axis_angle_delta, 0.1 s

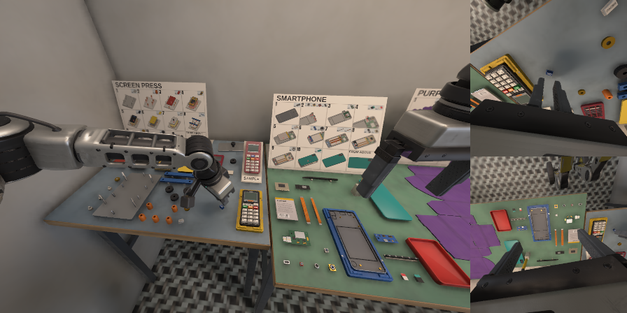R 289 -277 250, 0 0 -100, 0 100 0, 110. L 439 29 41, 17 -18 -97, 72 69 -1, 19. Base. Camera 127 -3 442, 80 -3 -60, -3 -100 0

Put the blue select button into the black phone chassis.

right position: 0.0 0.0 0.0
left position: 0.0 0.1 -1.0; rotation: 0.15 0.08 -0.99 1.7
base: 0.0 0.0 0.0
